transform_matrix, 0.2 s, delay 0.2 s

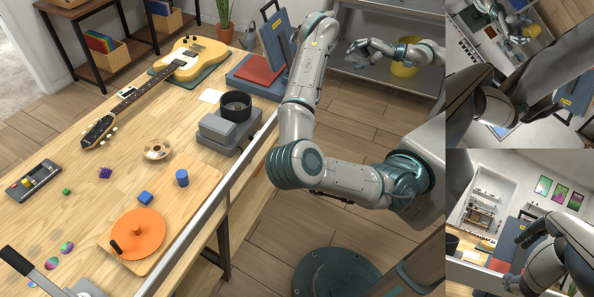R 521 -192 1155, 50 53 -69, 72 19 67, 50, tips 15 15 122, 24 80 123, 7 80 123, -9 31 78, -18 32 70. L 538 78 1351, 96 -16 -25, 22 95 24, 0, tips 18 -50 120, 23 -62 123, 3 -47 123, -13 -50 120, -28 -65 107. Camera -66 728 1782, 58 -32 -75, -53 -85 -4
right matrix: -0.482 0.719 0.501 0.521 0.829 0.190 0.526 -0.192 0.283 0.669 -0.688 1.155; gripper: 0.050; thumb: 0.015 0.015 0.122; index: 0.024 0.080 0.123; middle: 0.007 0.080 0.123; ring: -0.009 0.031 0.078; little: -0.018 0.032 0.070
left matrix: -0.200 0.218 0.955 0.538 0.280 0.947 -0.158 0.078 -0.939 0.236 -0.251 1.351; gripper: 0.000; thumb: 0.018 -0.050 0.120; index: 0.023 -0.062 0.123; middle: 0.003 -0.047 0.123; ring: -0.013 -0.050 0.120; little: -0.028 -0.065 0.107

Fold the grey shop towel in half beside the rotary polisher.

right middle: 0.006 0.080 0.123; little: -0.018 0.032 0.071
left matrix: -0.244 0.016 0.970 0.598 0.175 0.984 0.027 0.127 -0.954 0.177 -0.243 1.350; thumb: 0.022 -0.081 0.097; index: 0.020 -0.042 0.115; middle: 0.005 -0.035 0.116; little: -0.027 -0.066 0.107
